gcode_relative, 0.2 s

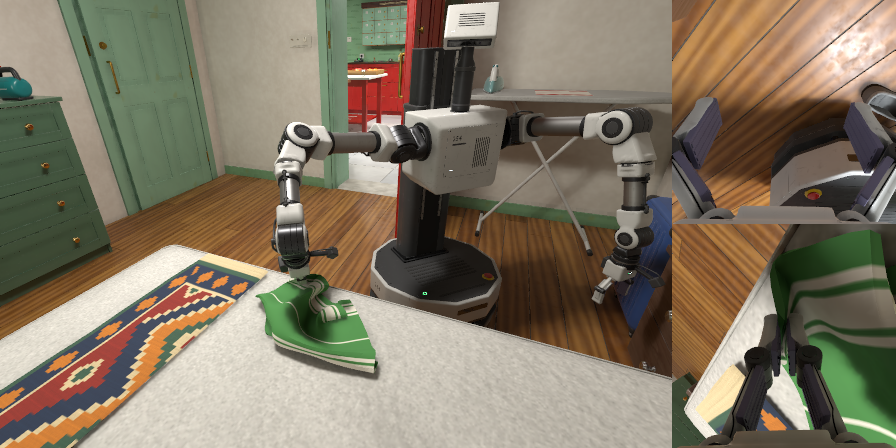R 304 -666 552, -49 16 -86, 86 -7 -51, 4. L 563 248 407, 0 0 -100, 0 -100 0, 96. Camera 1101 -828 1122, -85 29 -45, 33 94 -3

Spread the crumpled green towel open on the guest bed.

T1 G91 G1 X0.0 Y-0.2 Z-1.2 A0.4 B-0.2 C-0.2 S0.0
T2 G91 G1 X0.0 Y-0.1 Z0.0
